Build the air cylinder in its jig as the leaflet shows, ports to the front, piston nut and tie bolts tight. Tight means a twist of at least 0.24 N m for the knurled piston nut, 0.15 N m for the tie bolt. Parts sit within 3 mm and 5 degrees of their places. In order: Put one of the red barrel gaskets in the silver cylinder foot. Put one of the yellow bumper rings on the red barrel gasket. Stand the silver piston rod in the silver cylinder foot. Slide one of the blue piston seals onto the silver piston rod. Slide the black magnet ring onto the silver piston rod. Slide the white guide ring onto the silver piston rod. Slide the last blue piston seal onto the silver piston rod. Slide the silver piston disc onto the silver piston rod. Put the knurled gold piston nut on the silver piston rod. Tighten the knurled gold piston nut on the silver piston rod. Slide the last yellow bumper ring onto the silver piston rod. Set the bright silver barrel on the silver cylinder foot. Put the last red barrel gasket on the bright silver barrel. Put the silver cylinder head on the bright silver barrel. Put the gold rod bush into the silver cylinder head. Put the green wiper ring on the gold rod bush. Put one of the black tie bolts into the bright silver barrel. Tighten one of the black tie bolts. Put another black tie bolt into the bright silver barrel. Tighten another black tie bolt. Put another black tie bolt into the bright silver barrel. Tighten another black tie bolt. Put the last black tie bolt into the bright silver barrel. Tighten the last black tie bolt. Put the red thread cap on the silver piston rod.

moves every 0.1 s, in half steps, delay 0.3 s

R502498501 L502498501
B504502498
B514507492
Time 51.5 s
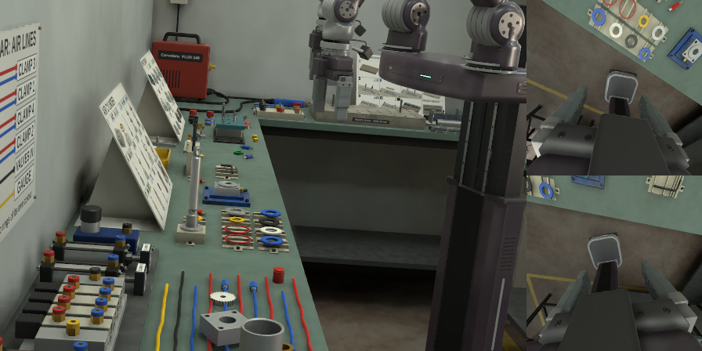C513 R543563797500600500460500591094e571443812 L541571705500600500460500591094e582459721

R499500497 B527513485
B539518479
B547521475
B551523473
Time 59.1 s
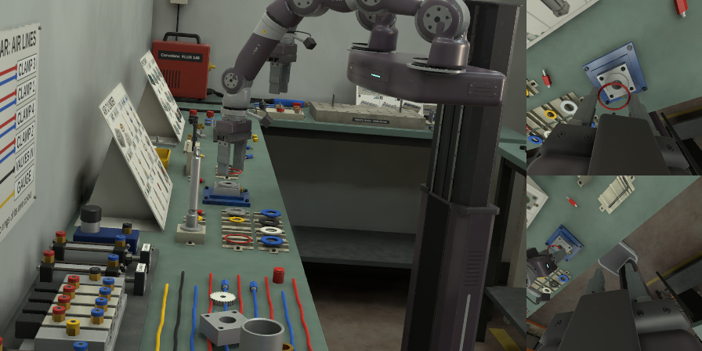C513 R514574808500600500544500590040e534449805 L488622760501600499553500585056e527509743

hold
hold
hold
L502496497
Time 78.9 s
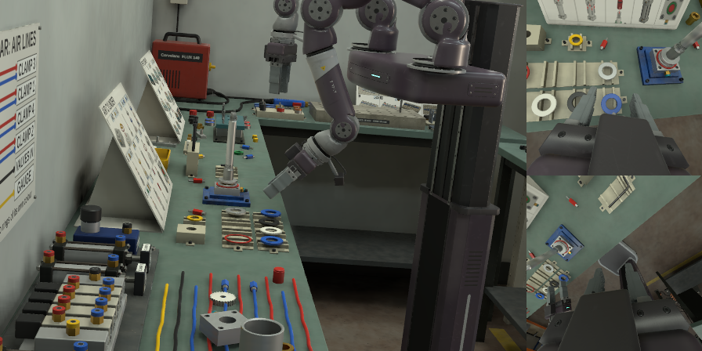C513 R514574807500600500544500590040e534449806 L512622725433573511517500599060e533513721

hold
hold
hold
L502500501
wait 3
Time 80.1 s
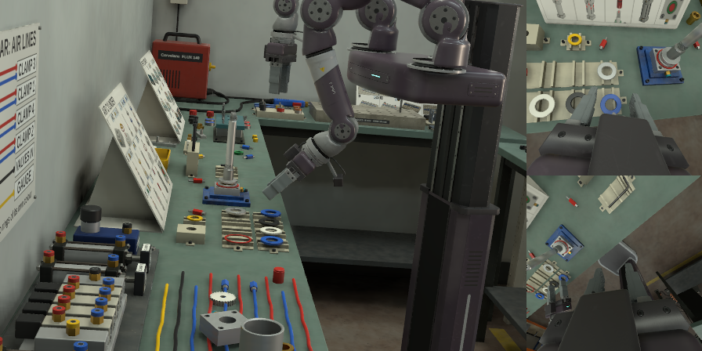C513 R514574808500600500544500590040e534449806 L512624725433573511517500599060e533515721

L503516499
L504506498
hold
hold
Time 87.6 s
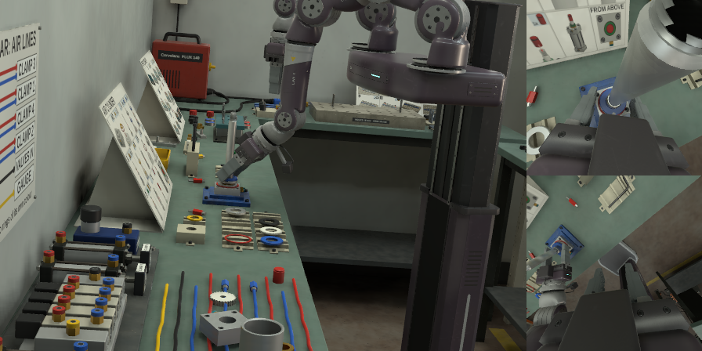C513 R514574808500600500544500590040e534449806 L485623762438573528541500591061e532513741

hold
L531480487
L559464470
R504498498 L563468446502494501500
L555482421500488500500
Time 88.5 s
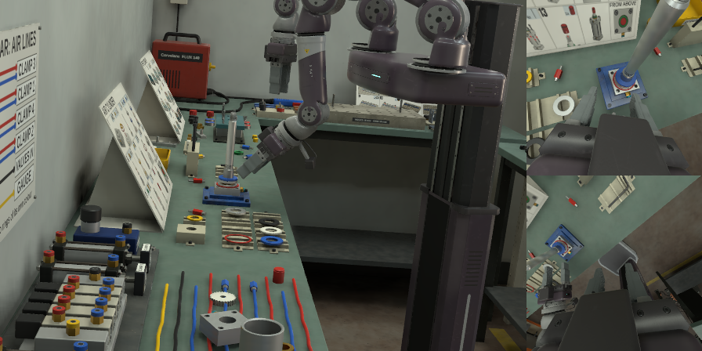C513 R515574808500600500544500590040e534449806 L498617748436573524535500594061e534506736

L533512392499470502500
L532510394499468502500
L532508406500470500500
L528508425500474500500
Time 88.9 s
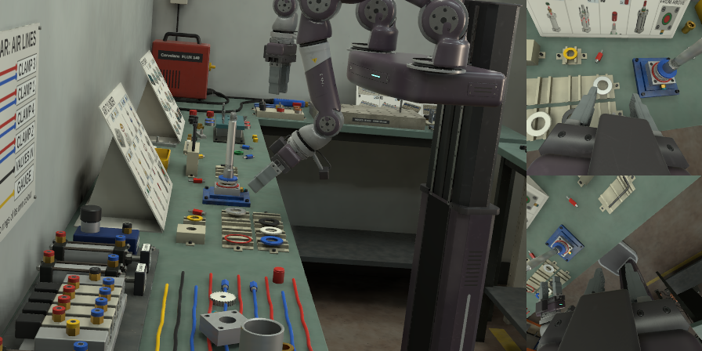C513 R514574808500600500544500590040e534449806 L504620725433573511516499599061e532509722

L518504459
L507500486497494501500
hold
hold
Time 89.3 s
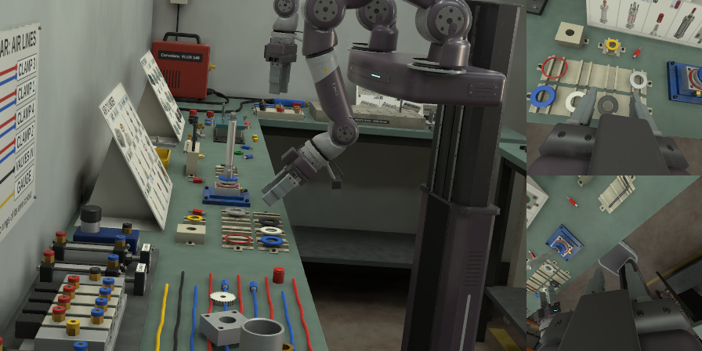C513 R514574807500600500544500590040e534449806 L511622706432573498496499600061e532513706

L502498501500500500500
hold
L503512499
L506534499
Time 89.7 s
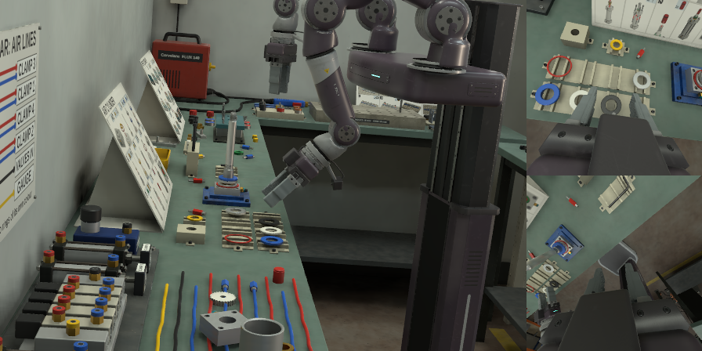C513 R514574808500600500544500590040e534449806 L511622706432573496494500600061e532513707

L504544501
L503544502
L503536502
L503522499
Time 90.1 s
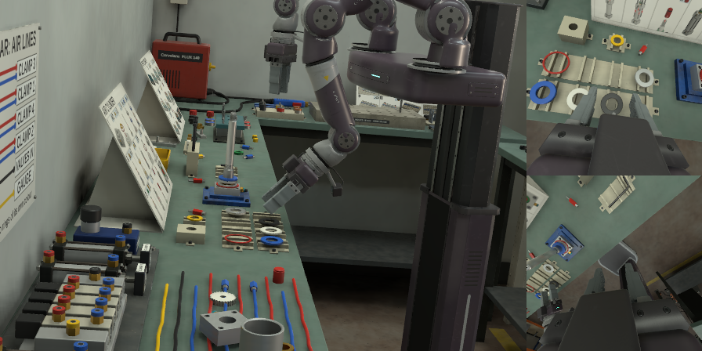C513 R514574807500600500544500590040e534449806 L511628706432573496494500600061e533520707

L503510499
hold
hold
L500498500500500500460
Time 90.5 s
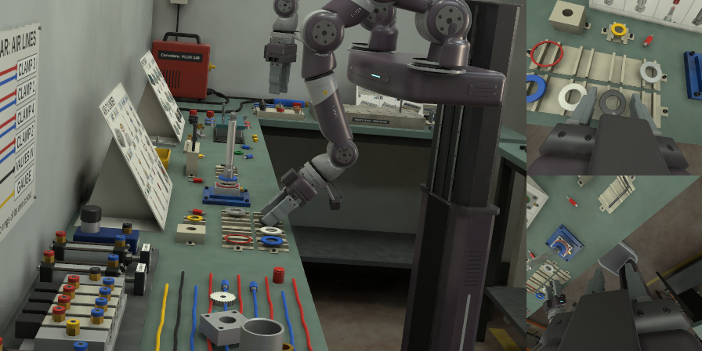C513 R514574807500600500544500590040e534449806 L511634706432573496494500600061e533526707

L501498498500500500460
L501498498500500500460
L503498499500500500490
L502498501500500500490
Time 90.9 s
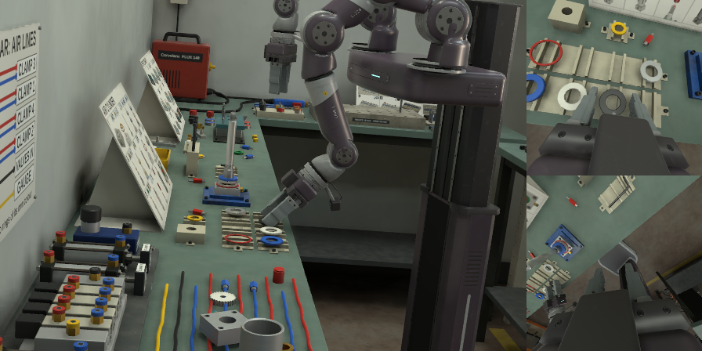C513 R514574807500600500544500590040e534449806 L511634706432573496494500600048e533526707

L502498501500500500490
hold
hold
hold
hold
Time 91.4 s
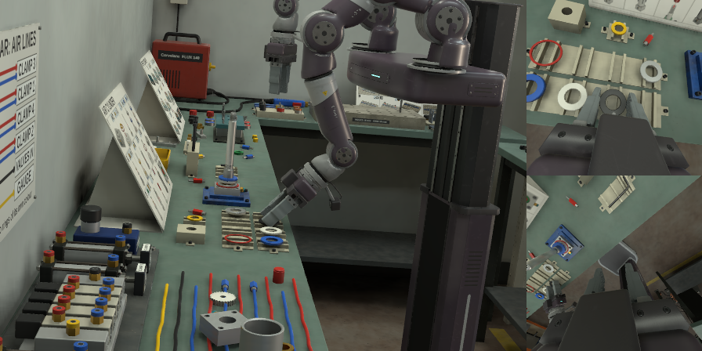C513 R514574807500600500544500590040e534449806 L511634706432573496494500600048e533525708

Re502500501 L498468503500502500500e490472501
L495436511500504500500
L487424530500510500500
L478424550502516501500
L471426562502518501500
L467428564500520500500
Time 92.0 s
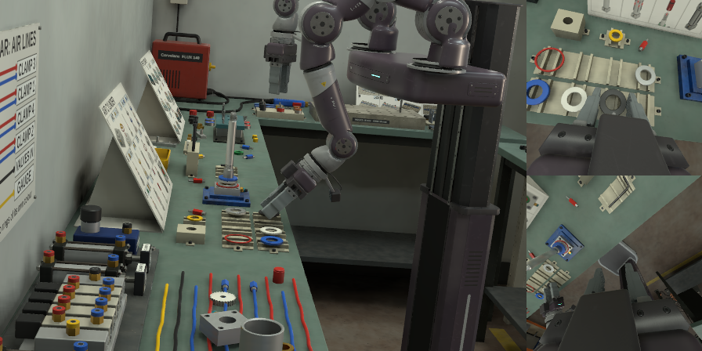C513 R514574807500600500544500590040e534449806 L510627707432574497496500600048e532518708

L468428565500520500500
L470428567500520500500
L472426563500518500500
L472424560502516501500
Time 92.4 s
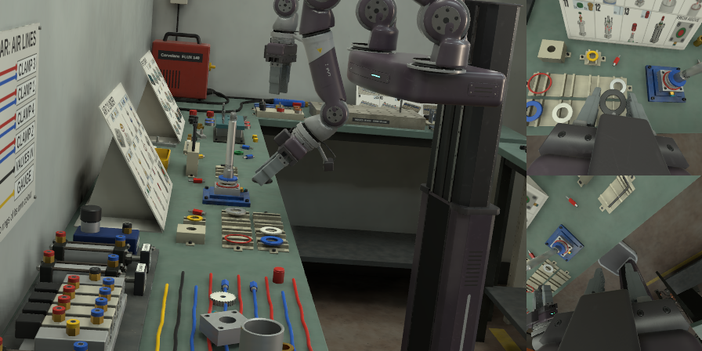C513 R514574808500600500544500590040e534449806 L503609722432573507511500599048e533496720

L473426562502516501500
L472428563500516500500
L471430565500516500500
L469432568500516500500
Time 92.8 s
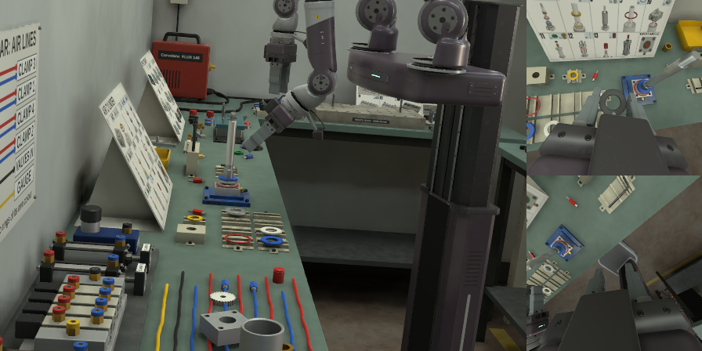C513 R514574808500600500544500590040e534449806 L497593735434573516523500597048e538480726

L468438573500516500500
L469450571503514499500
L477486559502510501500
L487520542500508500500
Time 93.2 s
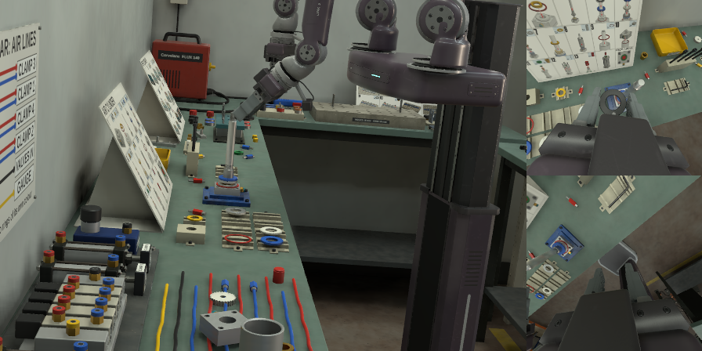C513 R514574808500600500544500590040e534449806 L490580748436573522533501594048e543470730

L494522520
hold
hold
hold
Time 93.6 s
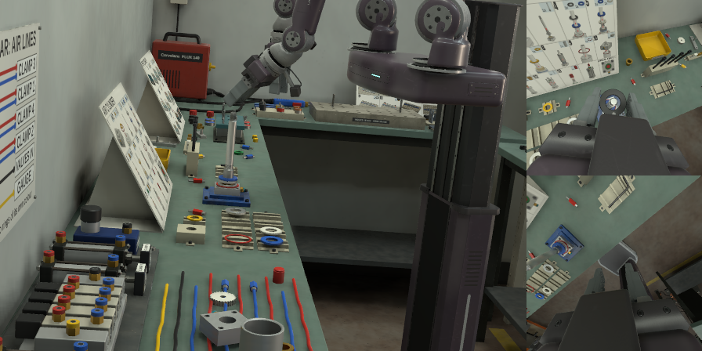C513 R514574808500600500544500590040e534449805 L484577762438574528541500591048e544471736

hold
hold
L502514497502500501500
L503530495
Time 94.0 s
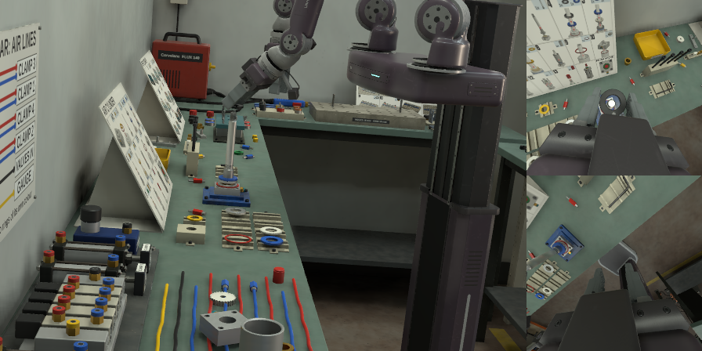C513 R515574807500600500544500590040e534449805 L484578762438573528541500591048e544471736

L502542497
L503550499
L504562501
L504576501
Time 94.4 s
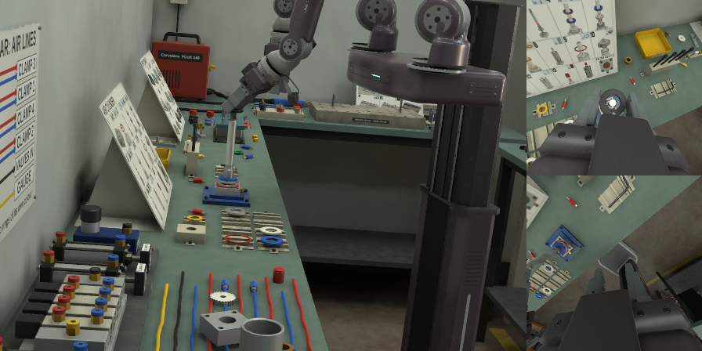C513 R514574808500600500544500590040e534449806 L484582762438573528541500591048e541476736

L506582499
L504582498
L504574498
L505562496
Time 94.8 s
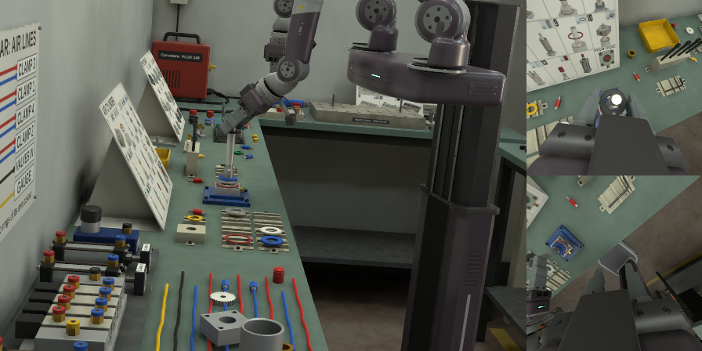C513 R514574808500600500544500590040e534449806 L484598762438573528541500591048e535491739

L505544496
L504526498
L504510498
hold
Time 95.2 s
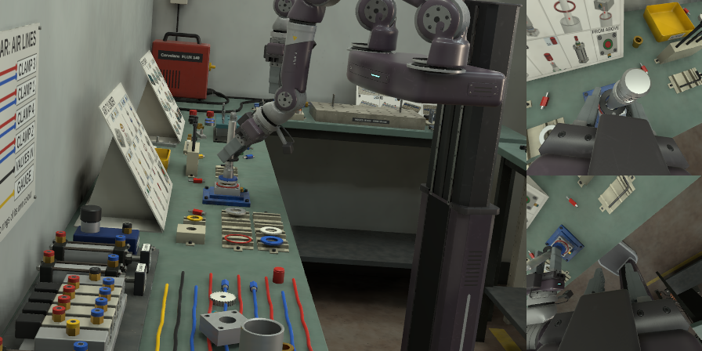C513 R514574808500600500544500590040e534449806 L484614762438573528541500591048e533505740

hold
L503498499
L503500499
L503510499
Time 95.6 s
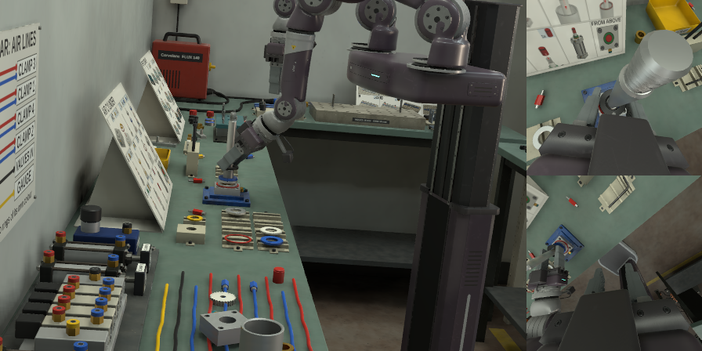C513 R514574808500600500544500590040e534449806 L484616762438573528541500591048e532506740

L503518499
L503520499499500502500
L504518498500500500514
L502510497500500500500
hold
